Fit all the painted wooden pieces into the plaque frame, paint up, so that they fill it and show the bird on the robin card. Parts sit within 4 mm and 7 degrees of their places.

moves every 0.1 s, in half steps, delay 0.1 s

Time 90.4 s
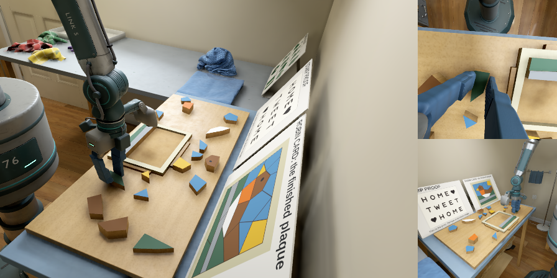C534 R449634389499600498553502585025e414481399

R498498500500500500512
hold
hold
hold
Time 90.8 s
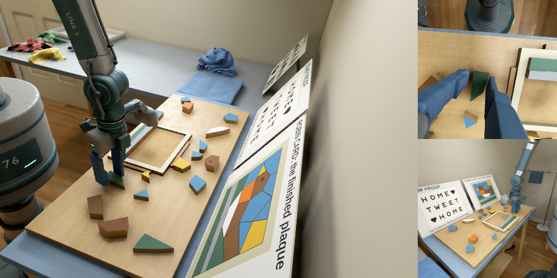C534 R449634389498600498553503585037e414482399

hold
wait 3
R496500501502500498500
R496504501505500495500
R496506499505500493500
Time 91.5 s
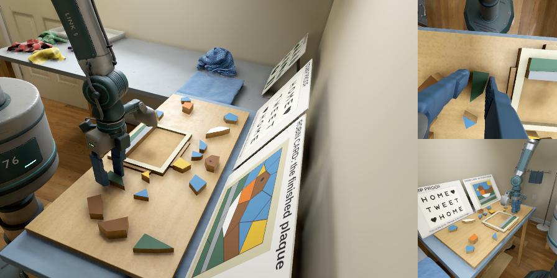C534 R448635389500600500553500585037e414482398

R498506498503500495500
R498504498
R498504498
R498502500
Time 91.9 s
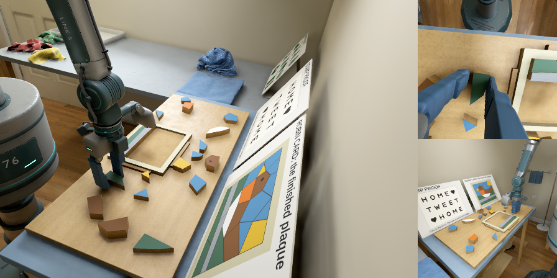C534 R448636389502600501553498585037e415482397

R498502502
R498502502
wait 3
R498502500500500500488
hold
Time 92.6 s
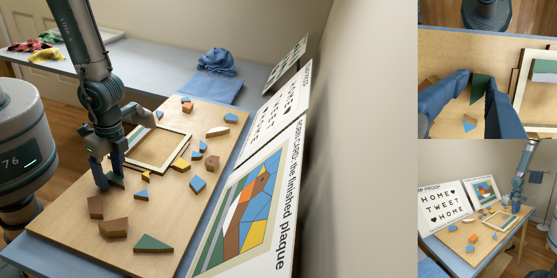C534 R448636389502600501553498585037e415483397

hold
hold
hold
hold
hold
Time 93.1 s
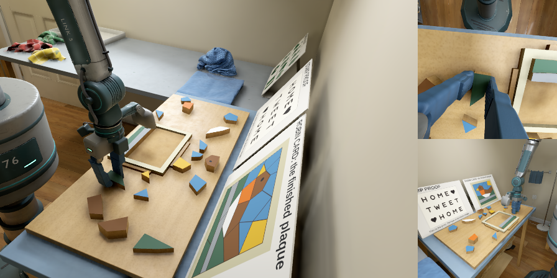C534 R448636389501600501553498585027e415483397

hold
R498494500
R498486498
R496472499
R494460499
R496456501500502498500
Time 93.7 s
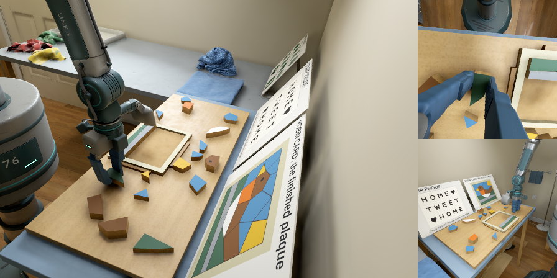C534 R448632388502600501553498585027e411479398

R501458504
R503466508500506500500
R504476514500510502500
R505488521500516502500
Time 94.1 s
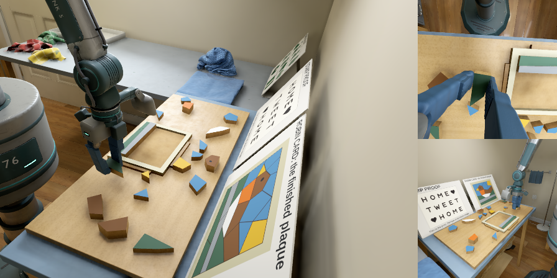C534 R449625390502600501556498583027e407476399

R510494529500520500500
R513498534500528500500
R514500540502532500500
R517500544502534500500
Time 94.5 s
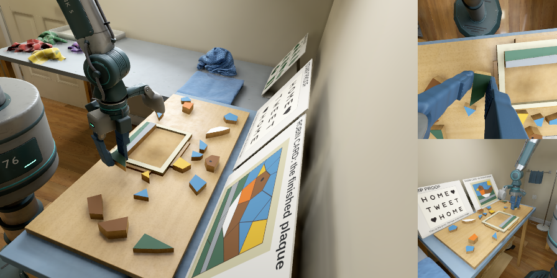C534 R452625397501600501571499570027e408476404

R519498548502536500500
R518498550500536500500
R517498548500536500500
R517496548502536500500
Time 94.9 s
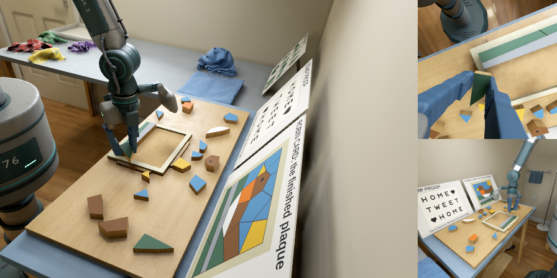C534 R456625407501600500587499549027e410477410

R519496548502538500500
R519496546500538500500
R517496546500536500500
R515498546502536500500
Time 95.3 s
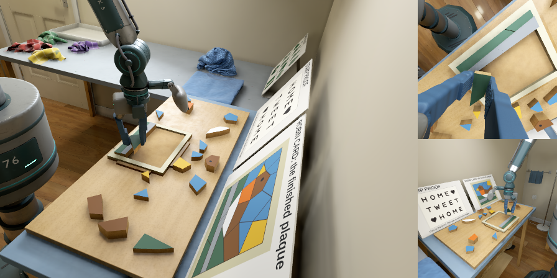C534 R460625416501600500596499526027e411478414

R515498546502536498500
R517498548500536500500
R518496550500536500500
R515498548502536500500
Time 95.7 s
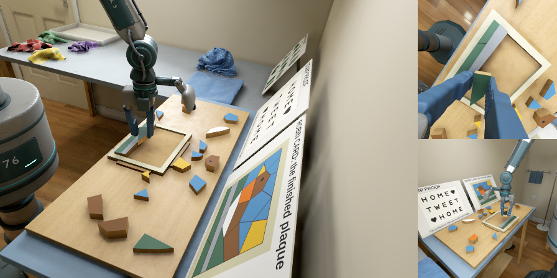C534 R465625427500600500600500496027e413480422

R515498546502536498500
R515498546500536500500
R517496546500534500500
R514498538502530500500
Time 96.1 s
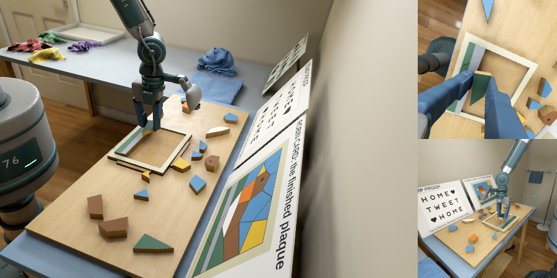C534 R468625436501600500596499473027e414481426

R511502531502524498500
R505508521500518500500
R503512518500512500500
R500514512
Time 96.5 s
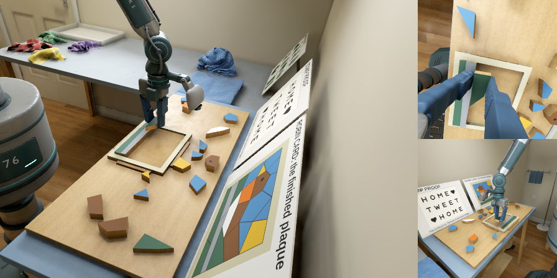C534 R470627443501600500590499457027e417484430

R499512506502504498500
R498508500
R498504498500500500500
R498502498
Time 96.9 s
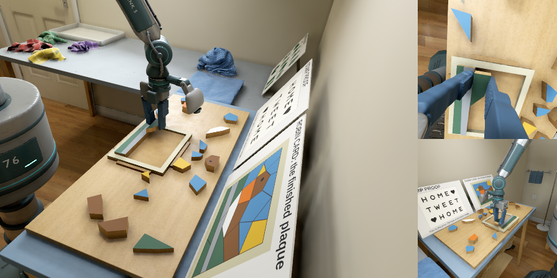C534 R471629443501600500589499455027e418485431

hold
hold
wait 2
R496498501
R496500501500500502500
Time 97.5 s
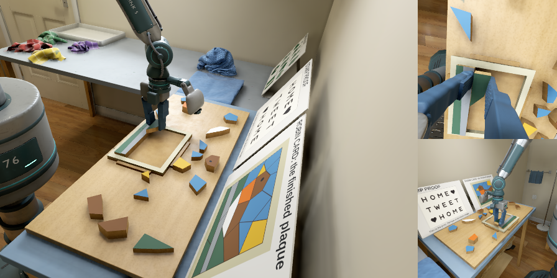C534 R471629443501600500590499456027e418486431

R498502500
R500502498
R498502498
hold
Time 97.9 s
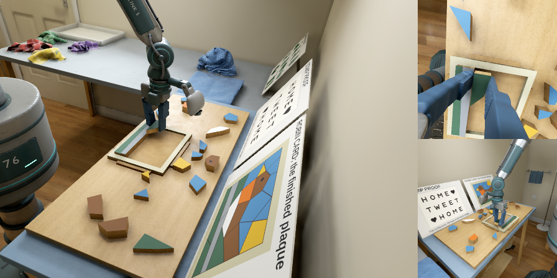C534 R471630443500600500590500456027e419486431

R498500500
R498500498
R498500498
R496498501
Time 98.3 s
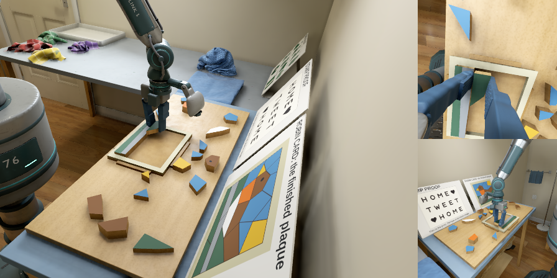C534 R471631443500600500590500456027e420487431

R496498503
R496498503
R496498503
R496498503
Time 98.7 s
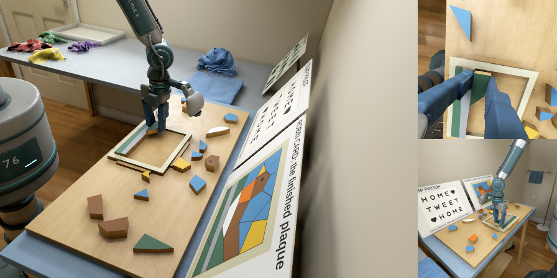C534 R471631444500600500590500456027e420487431

R494498503
R494498501
hold
hold
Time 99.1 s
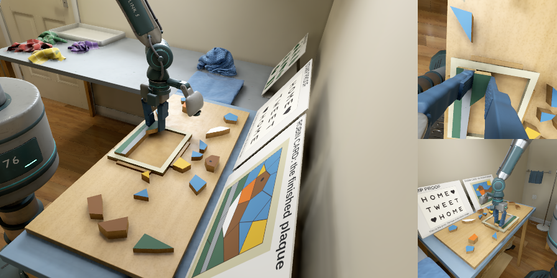C534 R470631444500600500590500456027e419487432

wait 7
R496498499500500500505
hold
hold
hold
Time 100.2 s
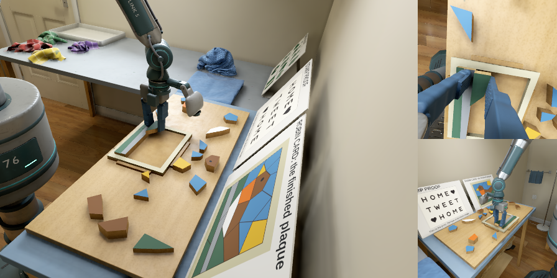C534 R470631444500600500590500456032e419487432

R498496498
hold
R500496498
R500492498
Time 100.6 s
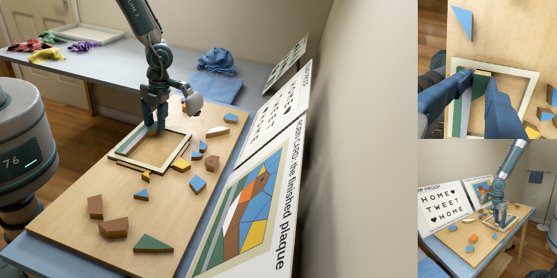C534 R470631444500600500590500456032e419487431

R500486498
R498480498
R498476500
R498478498
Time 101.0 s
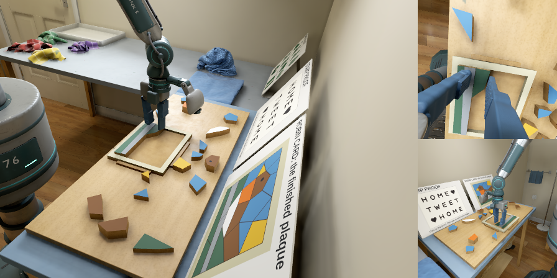C534 R470628444500600500590500456032e418485431

R498484498
R498488498
hold
hold
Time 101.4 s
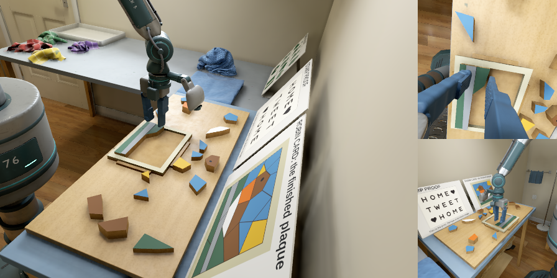C534 R470626443500600500590500456032e416484431

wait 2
R498492498
R499486496500502500513
R500482484500504500500
R498482472500508500500
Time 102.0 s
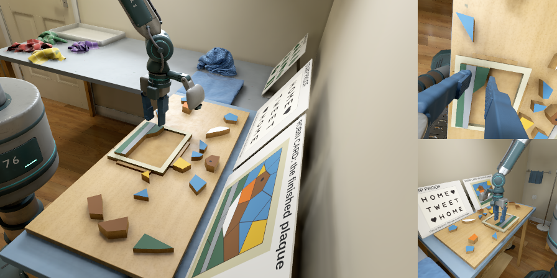C534 R471624443500600500589500455039e415483430

R498488458500512500500
R498494446500516500500
R500496431500520500500
R500496419500524500500
